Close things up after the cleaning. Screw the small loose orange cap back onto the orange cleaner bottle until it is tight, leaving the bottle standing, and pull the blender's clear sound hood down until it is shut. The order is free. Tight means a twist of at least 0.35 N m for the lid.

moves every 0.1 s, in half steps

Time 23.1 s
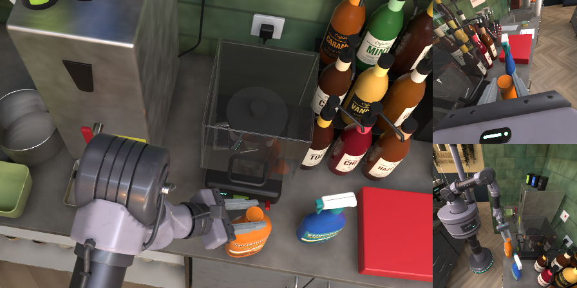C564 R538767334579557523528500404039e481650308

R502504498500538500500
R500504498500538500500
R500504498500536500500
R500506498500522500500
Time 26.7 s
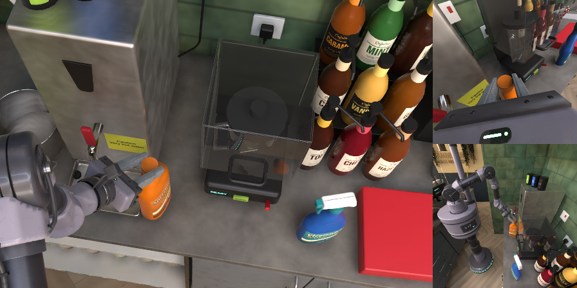C564 R480767363556558559573500431039e445650308

R500500500500522500500
R500498500500514500500
R500500500500504500515
R502500500500500500514
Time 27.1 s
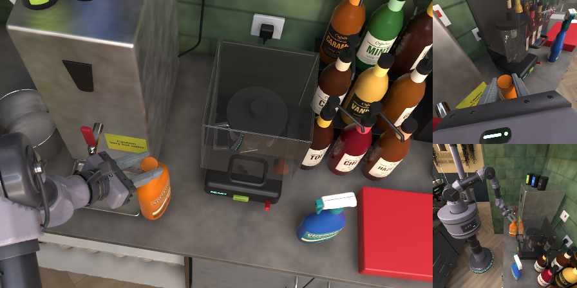C564 R480767363562557553565500424039e443651307

hold
R500500502
hold
hold
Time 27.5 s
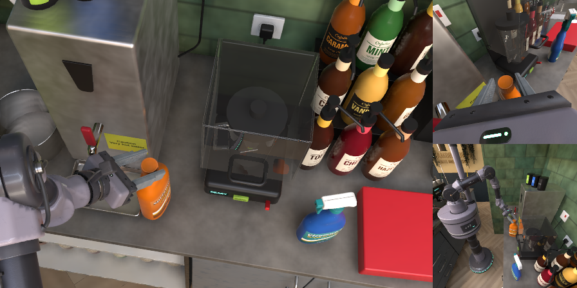C564 R480767363562557553565500424053e443651308

R500500498500498500500
R500500500502484500500
R500498504502466500500
R498500504500446500500
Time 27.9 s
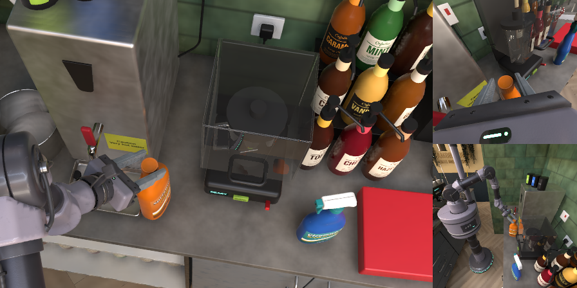C564 R480767363558557559572500430053e446650308

R496500502500430500500
R494502500500422502500
R492502501498418504500
R490502501500418504500
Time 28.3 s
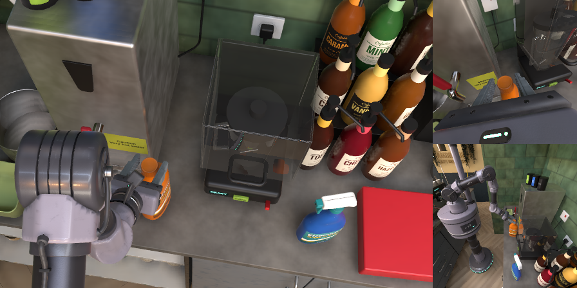C564 R479767364516558580598499482053e468648309

R492500499500418502500
R492498497500418502500
R496498494500420504500
R500500494500434502500
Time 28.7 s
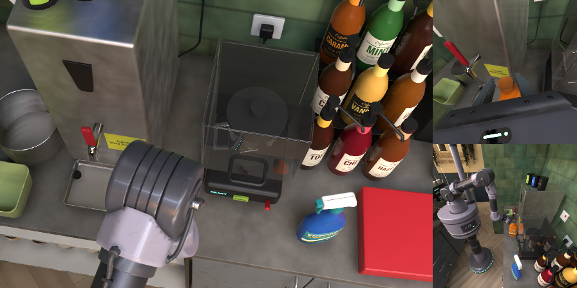C564 R477767364468557576592500539053e494649303

R502502494498452500500
R500500496498472500500
R500500498500490502460
R500500500500498502460
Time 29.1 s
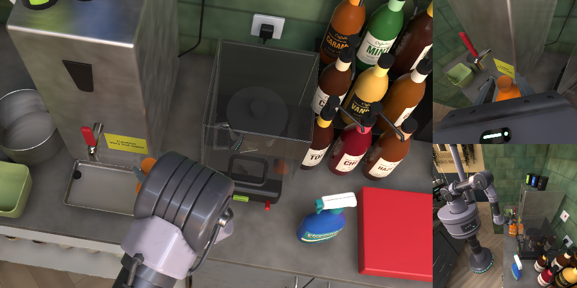C564 R477767363452557566581500559053e501651301

R502500500500500500460
hold
R500500500500500500461
hold
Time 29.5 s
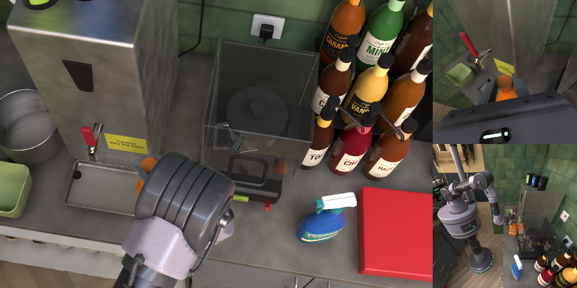C564 R477767363452557566581500559038e501651301

R500500502500502500500
R500502502500516500500
R502504502500532500500
R502504502500538500500
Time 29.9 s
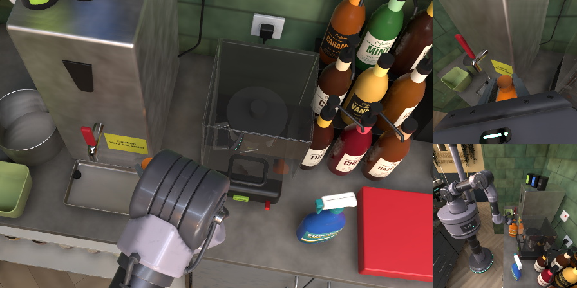C564 R477767364460557572587500549038e498650302

R502504504500540500500
R502504504498540500500
R504504502500540500500
R504504502500540500500
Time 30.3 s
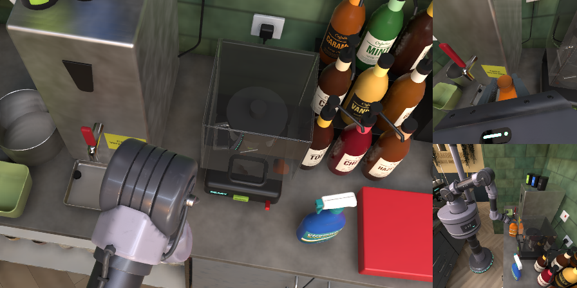C564 R478767364482557580598500522038e489649305

R502504502500540500500
R502504500500540500500
R504504500500542500500
R504504500500542500500
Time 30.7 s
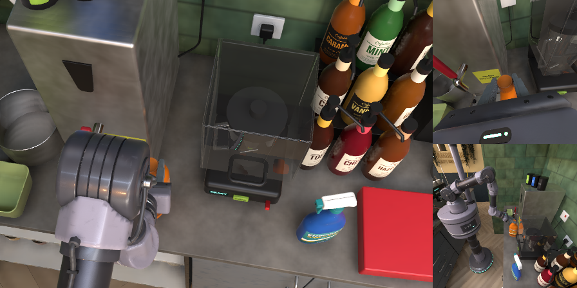C564 R479767364506557582600500492038e474649309

R502504500500540500500
R502506500498540500500
R504506500500542500500
R504504500500542500500
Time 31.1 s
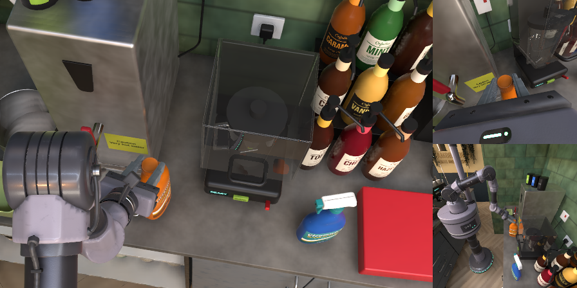C564 R479767364527557577594500467038e459649309

R504504500500540500500
R502504500500540500500
R502504500500540500500
R502504498500540500500
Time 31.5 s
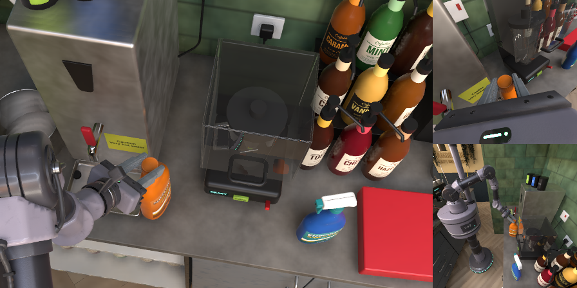C564 R480768363551557564578500437038e447650308

R502504498500538500500
R500502500500524500500
R500500500500508500514
hold
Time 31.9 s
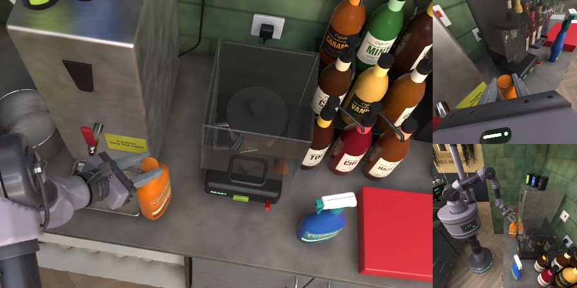C564 R480768363562557553565500424038e443651308

hold
hold
hold
hold
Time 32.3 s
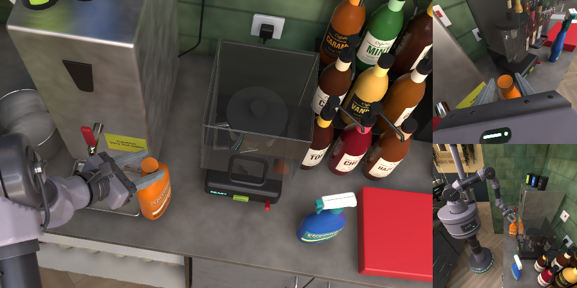C564 R480768363562557554565500424052e443651308

R500500500500496500500
R500500502500484500500
R500500502500466500500
R500500504500446500500
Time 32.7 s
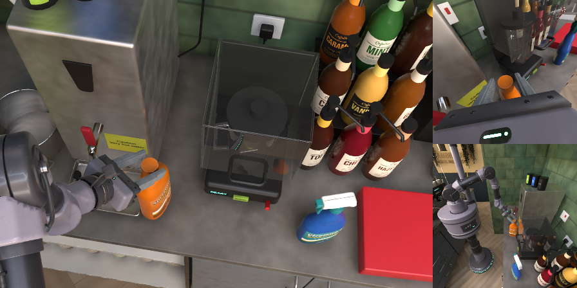C564 R480768364557557559572499430052e446650308

R496500504500430502500
R492502503500422502500
R492502501500420502500
R492500499500418504500
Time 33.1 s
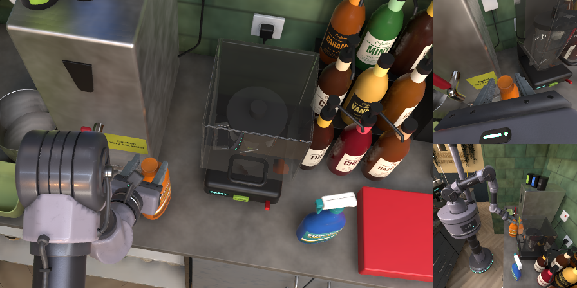C564 R479768364516558580598499482052e468649309

R492500499500418504500
R494498496500418504500
R494498496500420502500
R498500494500434502500
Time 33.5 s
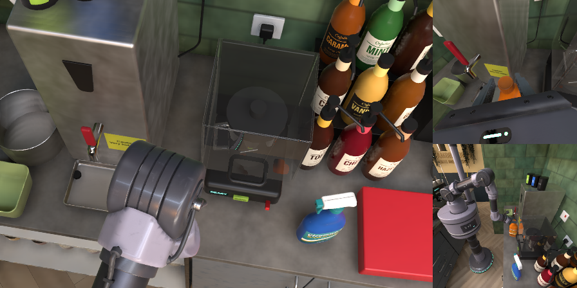C564 R477767364468557575592499540052e494649303

R502502494500452502500
R502500496498474500500
hold
R500500500500498500500
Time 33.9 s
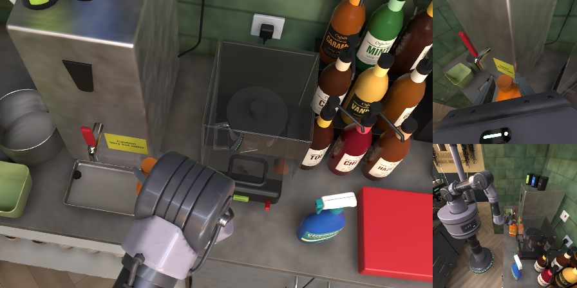C564 R477768363452558566581500559052e501651301

hold
hold
hold
R498500500500500500460
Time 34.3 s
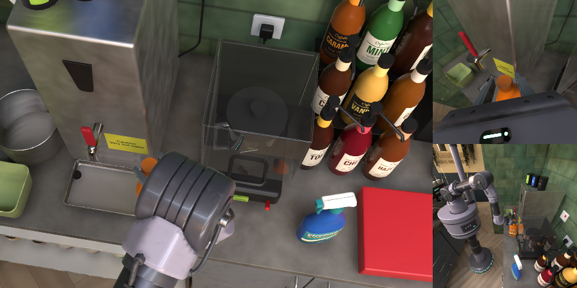C564 R477768363452557566581500559052e501651301

R498500500500500500460
R500500500500500500460
R502500500500500500460
R502500500500502500490
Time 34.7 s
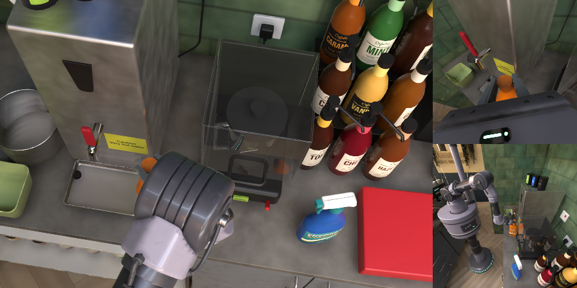C564 R477768363452557566581500559038e501651301

R500504502500516500490
R502508504500532500490
R502512502500538500500
R502514502500540500500
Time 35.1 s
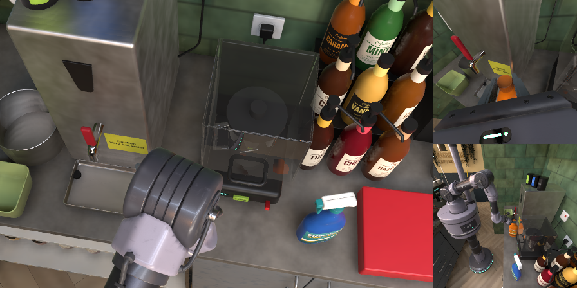C564 R477768364463557573589500546038e497650303

R502516502498540500500
R502520502496540500500
R502522502496540500500
R502524502496540500500
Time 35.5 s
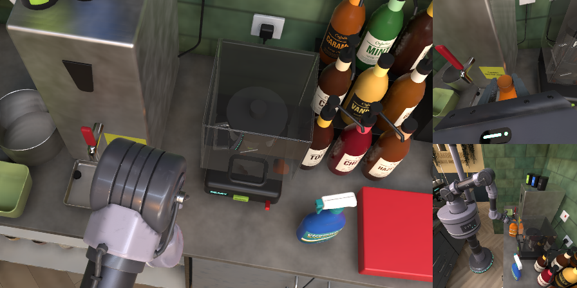C564 R478768364489556582599499514038e485650307

R502524502496540500500
R502526500494540502500
R500526500494540502500
R500526500494540502500
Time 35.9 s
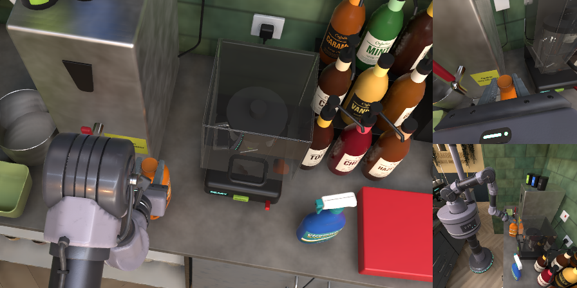C564 R479768364513555582599499485038e470651310

R500526500494540502500
R500526500494542502500
R500526500494542504500
R500526502496542504500
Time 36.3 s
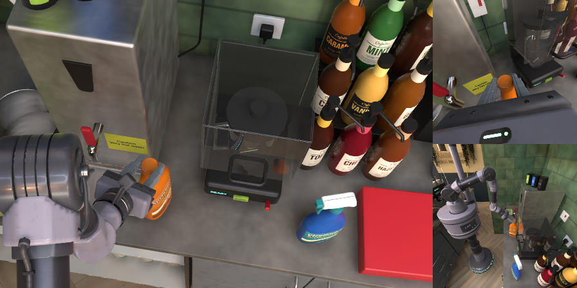C564 R479768363536555575590499457038e455651310

R500528502496544504500
R500528502496544504500
R500528502496544506500
R500528502496540506500
